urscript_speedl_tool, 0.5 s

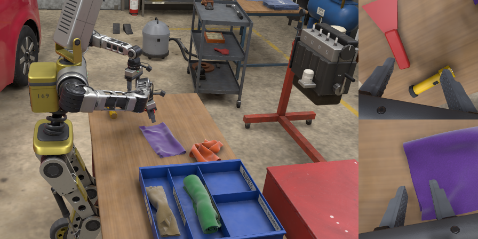R -64 1075 1912, 23 97 10, 40 0 -92, 34. L -176 977 2052, 0 100 0, -45 0 -89, 70. Base. Camera 1130, 4 49 87, 100 -7 0

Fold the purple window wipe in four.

speedl(in_tool([0.000, -0.004, 0.065, 0.00, -0.02, 0.01]), a=5) # right
rq_move(176) # right
speedl(in_tool([0.000, 0.000, 0.000, 0.00, 0.00, 0.00]), a=5) # left
rq_move(94) # left
set_base([0.000, 0.000, 0.000])
